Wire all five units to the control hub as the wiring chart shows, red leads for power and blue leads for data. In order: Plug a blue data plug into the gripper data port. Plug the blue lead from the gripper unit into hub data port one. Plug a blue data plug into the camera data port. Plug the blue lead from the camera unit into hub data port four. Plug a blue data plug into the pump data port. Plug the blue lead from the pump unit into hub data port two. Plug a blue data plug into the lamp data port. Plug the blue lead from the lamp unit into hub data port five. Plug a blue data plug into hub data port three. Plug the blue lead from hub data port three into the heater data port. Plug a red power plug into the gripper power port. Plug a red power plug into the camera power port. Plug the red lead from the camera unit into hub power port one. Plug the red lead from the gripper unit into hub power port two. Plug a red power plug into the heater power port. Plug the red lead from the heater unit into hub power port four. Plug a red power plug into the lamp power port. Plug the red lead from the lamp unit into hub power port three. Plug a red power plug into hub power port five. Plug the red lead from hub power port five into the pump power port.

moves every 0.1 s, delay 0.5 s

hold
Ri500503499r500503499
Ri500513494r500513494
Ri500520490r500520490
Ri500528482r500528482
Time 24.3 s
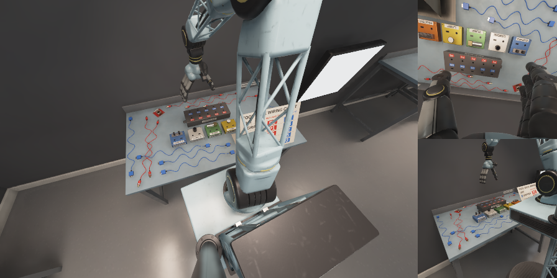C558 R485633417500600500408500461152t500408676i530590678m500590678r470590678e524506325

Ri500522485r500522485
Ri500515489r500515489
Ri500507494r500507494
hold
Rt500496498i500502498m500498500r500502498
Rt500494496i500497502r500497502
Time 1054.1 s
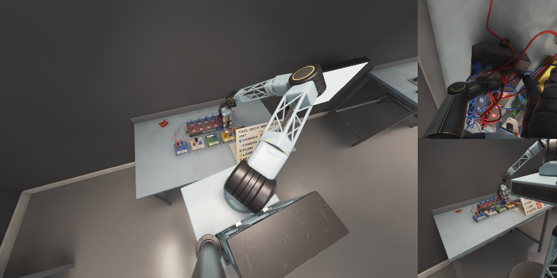C558 R527735457477595521540529413054t500514654i530626655m500591678r470627655e605593381

hold
R500498500t500501501
R500496501t500503499
R500493501t500503497
R500492501t500500501
R500491501t500498503
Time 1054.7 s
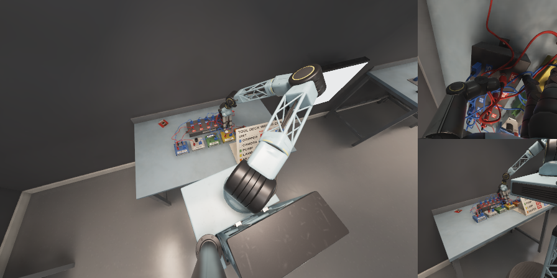C558 R527735457476595521540529413055t500512655i530626655m500590678r470627655e605593381

R501491502500501498500t500497504
R502490503501503496500t500498503
R502491503502504495500
R502492503502504494500
R503492503503504494500
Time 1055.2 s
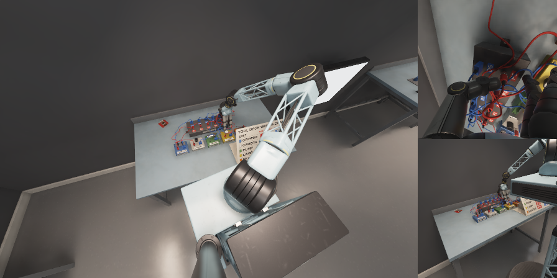C558 R527733458476595521540529413053t500514655i530626655m500591678r470627655e605592380

R504494502503504493500t500499501
R504496500502504493500
R504497500502504493500t500499501
R505497501502504493500
R505497501503504493500
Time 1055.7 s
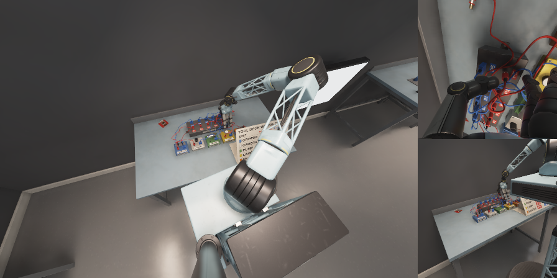C558 R528728459483596524537529412056t500512659i530626655m500591678r470627655e599583381

R505497501503504493500
R504497500502504494500
R504496501502504494500
R505497500503504494500
R504498500502504494500
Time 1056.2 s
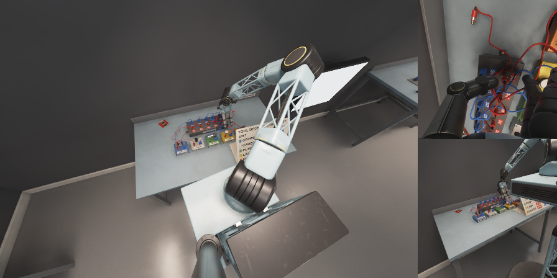C558 R531725460497596529534529410057t500511661i530626655m500590678r470627655e589575384

R503498501502503495500
R502498501501502496500
hold
hold
hold
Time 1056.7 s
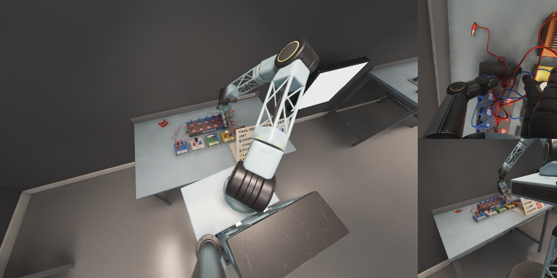C558 R533724461508594533531529409057t500511661i530626655m500590678r470627655e582571385

Rt500495505m500500499
Rt500474514m500499499
Rt500476512m500482506
Rt500478509m500482506
Rt500479505m500482505
Rm500481504
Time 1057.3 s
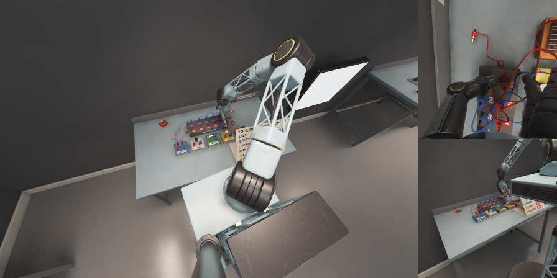C558 R535723461516592535529529409057t500511661i530626655m500590678r470627655e579571386

Rm500481503
Rm500481502
Rt500498500m500487500
Rm500491499
Rm500493499
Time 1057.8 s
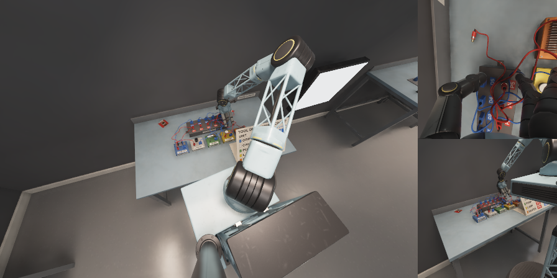C558 R535723461516592535529529409066t500484674i530626655m500573684r470627655e579571386

Rm500493499
Rm500493498
Rm500494498
Rm500494498
Rm500494498
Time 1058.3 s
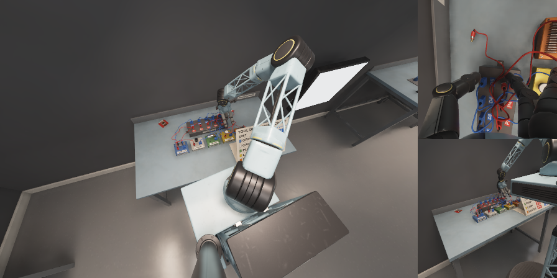C558 R535723461516592535529529409053t500474676i530626655m500550686r470627655e579571386

Rm500494498
Rm500494498
Rm500494497
Rm500495497
Rm500495497
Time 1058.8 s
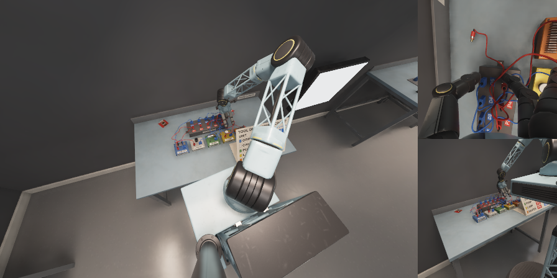C558 R535723461516592535529529409043t500474676i530626655m500540683r470627655e579571386

hold
hold
hold
Ri500489509m500515501
Ri500485512m500517502
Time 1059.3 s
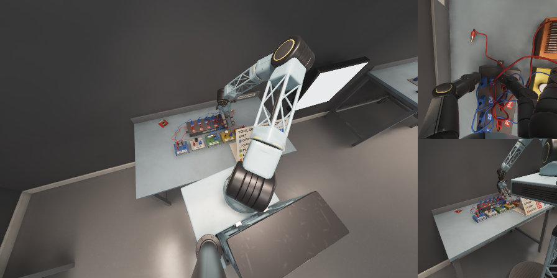C558 R535723461516592535529529409034t500474676i530626655m500531679r470627655e579571386

Ri500485512m500517502
Ri500484511m500517500
Ri500483510m500515499
Rm500514498
Ri500490505m500510499
Ri500492503
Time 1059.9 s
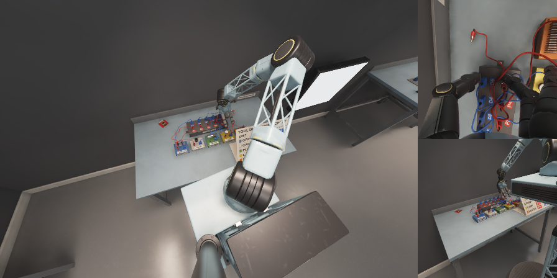C558 R535723461516592535529529409045t500474676i530616664m500541679r470627655e579571386

Ri500493503
hold
hold
hold
R501500499499499501500t500502500i500534479m500497500r500498502
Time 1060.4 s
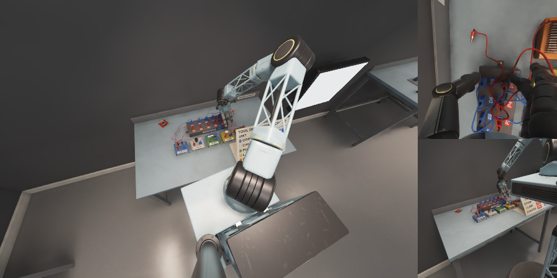C558 R535723461516592535529529409064t500474676i530596676m500561678r470627655e579571386

R501500498497498503500m500494500
R502500497495497504500i500528481m500491499
R502501496494496505500m500489500
R502501495494496507500m500488500
R503501494493496507500m500488500
R503501494492495507500m500488500
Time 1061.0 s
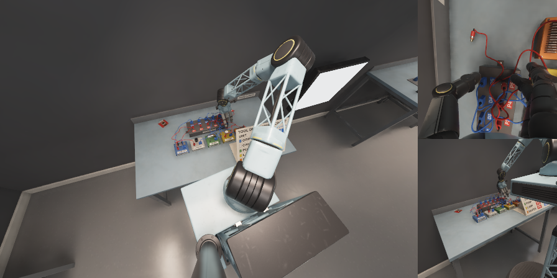C558 R535723460515593534529529409065t500474676i530597676m500562678r470626655e580571386

R502501495492495507500m500488500
R503501495492495507500m500488500
R502501495493495507500m500488500
R502501496493495508500m500488500
R500502496492495508500t500502499m500497499
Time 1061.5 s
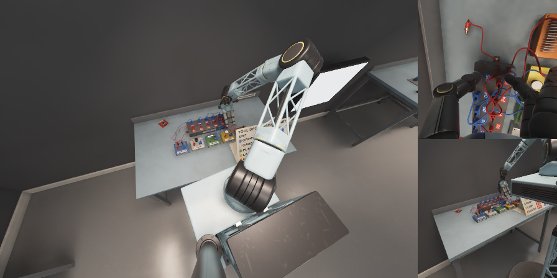C558 R536724458504597525533522408048t500475676i530625657m500547678r470625657e588572383

R500502496492495507500t500511496i500497502m500485495r500496504
R499502497493496507500t500499500i500500499m500498500r500500499
R497503497493496507500t500498501i500501499m500498501r500501499
R498503497492495507500t500499501i500502499m500499501r500501499
R497503497492495507500t500509497i500496504m500485495r500495504
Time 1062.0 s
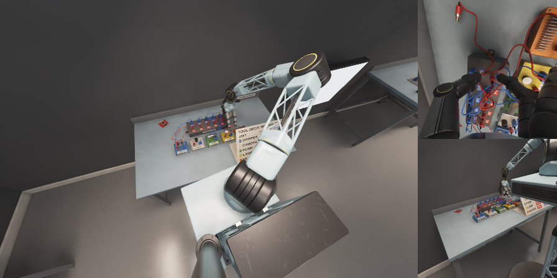C558 R536724455492599513538515409032t500475676i530625657m500531678r470625657e601582379

R497503497493496507500t500499500i500499501m500501500r500501500
R496502497494496506500t500496501i500501499m500503502
R496502497494496505500
R494503498495497504500r500501499
R494503498496498504500
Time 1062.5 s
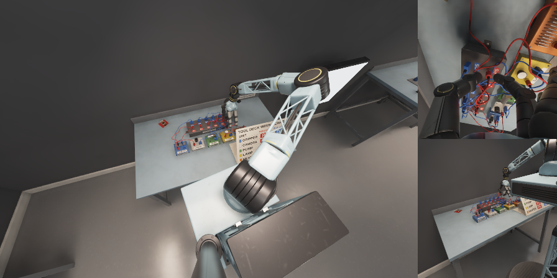C558 R535725453477597496546507411023t500477675i530625656m500523677r470625657e610596378

R494502497497498503500
R495502497497498502500
R496502498498498502500
R497502499498499502500
hold
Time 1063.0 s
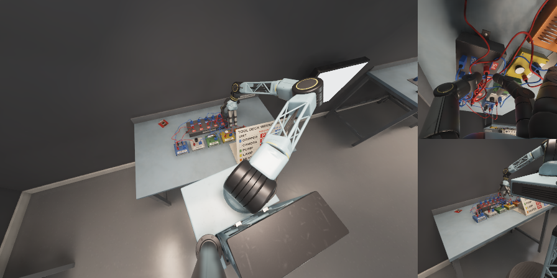C558 R533727451468593483551502414023t500476676i530623658m500522678r470625657e612607378

hold
hold
hold
hold
R499501499
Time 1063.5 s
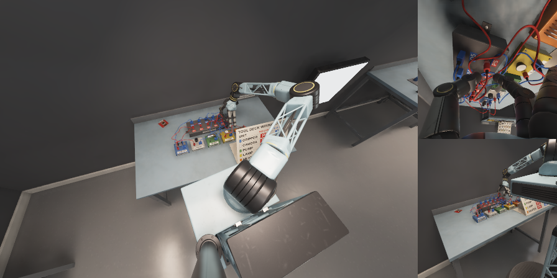C558 R531728450465591478554500416023t500476676i530623658m500522678r470624657e612611380

R499502499
R500503500
R500503500
R500504499
R500504499
R500503500
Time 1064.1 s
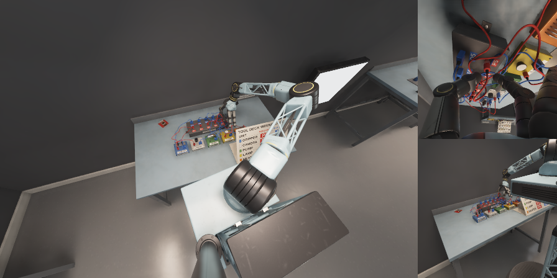C558 R530728450464591477554500416023t500476676i530623658m500522678r470624657e611612380

R500502500
hold
hold
hold
hold
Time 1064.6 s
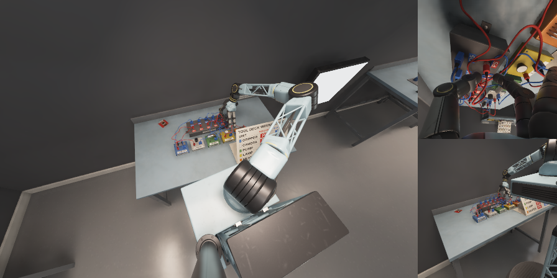C558 R530730450464591477554500416023t500476676i530623658m500522678r470624657e611613380

hold
Rt500503500i500501499m500496500
R500500501t500505500m500495500
Rm500495500
Rt500505500i500502498m500495500
Rt500504500m500495500
Rt500504500m500495500
Rt500504500m500494500
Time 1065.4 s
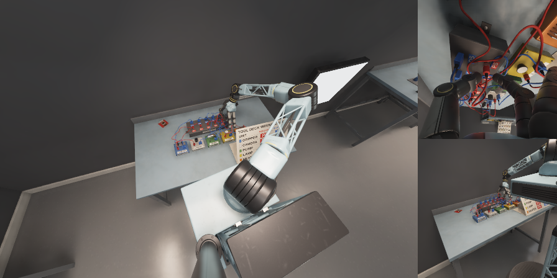C558 R530730450464591477554500416021t500477676i530623658m500521678r470624657e611613380

Rt500504500m500494500
Rt500504500m500494500
Rt500503499i500502498m500494497r500499501
Rt500509497i500498501m500486494r500495505
Rt500513495i500494505m500480491r500493506
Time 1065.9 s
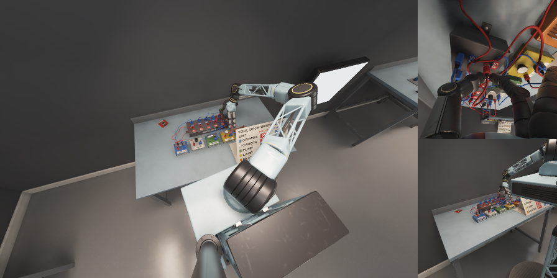C558 R530730450464591477554500416007t500483676i530622659m500513678r470624657e611613380

Ri500492506m500481491r500493506
Ri500494505m500481491r500492506
Rt500512495i500496503r500492506
Ri500498501r500492506
Ri500498501r500492505
R500501500r500492505
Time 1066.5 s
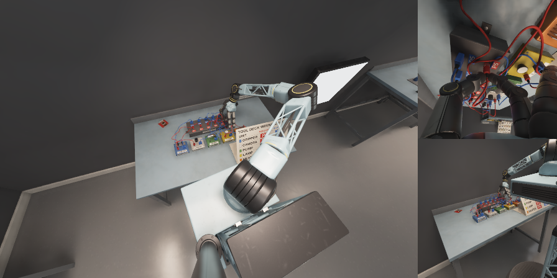C558 R530730450464591477554500416002t500485676i530619662m500510678r470623659e611613380

R500502501i500496502r500493504
R500503501t500513494i500495503m500480490r500493504
R499504501i500494503
R499504501i500495503r500496502
R500504501i500496502r500497501
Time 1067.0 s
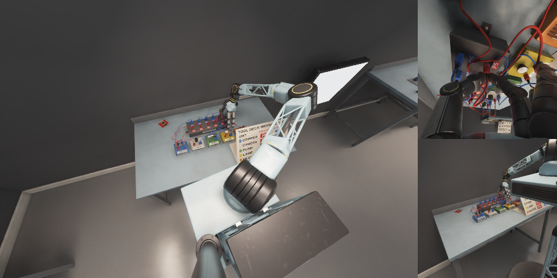C558 R530730450464591477554500416001t500486676i530609670m500510678r470609669e611613380

R500505500i500496502r500497501
R499505500
R499506500i500497501r500496501
hold
R499506500t500512495i500497501r500498501
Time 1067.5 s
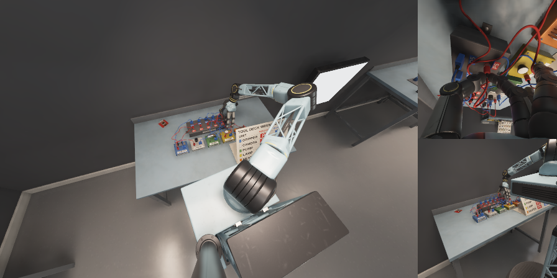C558 R530731450464591477554500416001t500486676i530603673m500510678r470601674e611614381

R499506500
R499506500
hold
R500506500
hold
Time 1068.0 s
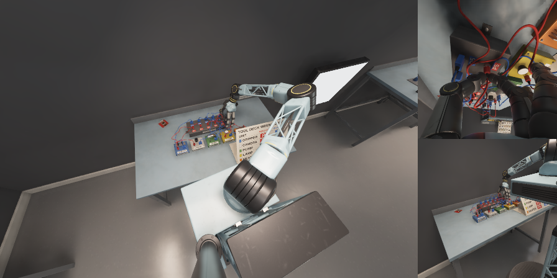C558 R531731451464591477554500416001t500486675i530597675m500510678r470595676e611615381

hold
Rt500510496i500502499m500482492r500503499
R499504500t500501498i500513493m500495496r500514492
R499503500t500491500i500517491m500509500r500517491
R500502500t500487500i500521487m500514500r500521487
R500499500t500486501i500517488m500516501r500518487
R500496500t500491501i500511491m500511501r500512490
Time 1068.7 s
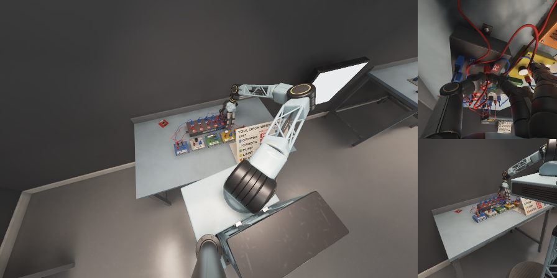C558 R530732451464591477554500416000t500486675i530596676m500510678r470595676e611615381

R499495500t500497501i500507494m500504501r500507493
R500495500m500499500
R500494499t500501500i500504496
R500492499i500502498r500501500
R500489500r500500501
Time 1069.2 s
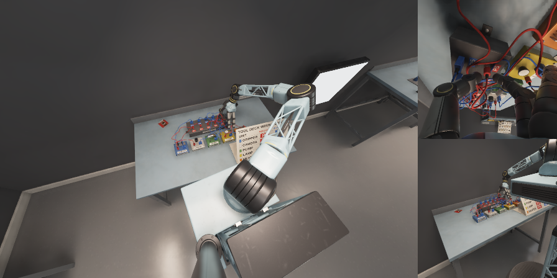C558 R530732451464591477554500416026t500474676i530620661m500524678r470619662e611615381

R500486501i500503497r500500501
R502483501
R505479502
R507475504
R509472506r500501499
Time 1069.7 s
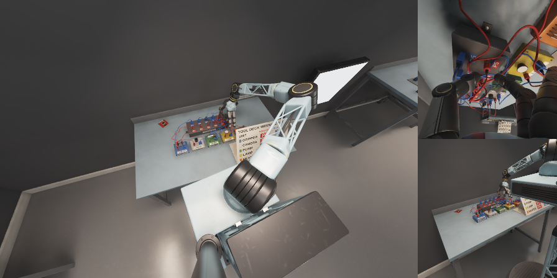C558 R530729450464591477554500416028t500473676i530623659m500525678r470625656e611613380

R510473506
R509476505
R507481505
R505487504
hold
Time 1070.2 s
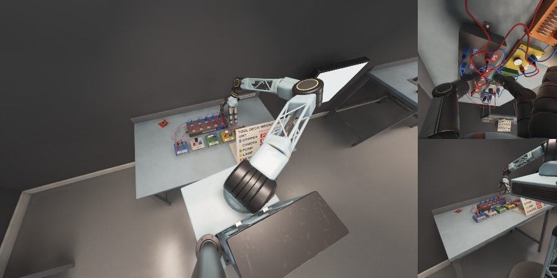C558 R532719452464591478554500416028t500473676i530623659m500525678r470624658e612607378

hold
R500500500
hold
hold
hold
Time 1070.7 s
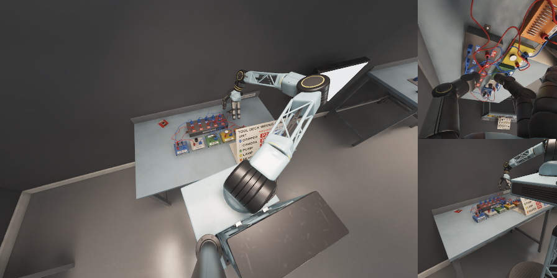C558 R537707454464591478554500416028t500473676i530623659m500525678r470623658e613601376

R501502501501500500500
R503504503503499499500
R504505506504499499500
R505506508505499499500
R507508510507498499500e501497499
R510509511508498498500
R511510513509497498500e501495498
